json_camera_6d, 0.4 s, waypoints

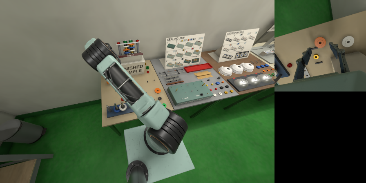R -269 -137 848, 1 57 82, -23 -80 55, 76. Base. Camera 704, 0 -56 -83
{"arm": {"position": [-0.269, -0.137, 0.848], "rotation": [-0.974, 0.192, -0.125, -0.228, -0.800, 0.555], "gripper": 0.076}, "base": [0.000, 0.000, 0.000]}

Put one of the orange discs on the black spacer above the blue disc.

{"arm": {"position": [-0.274, -0.107, 0.891], "rotation": [-0.973, 0.192, -0.126, -0.229, -0.800, 0.554], "gripper": 0.076}, "base": [0.000, 0.000, 0.000]}
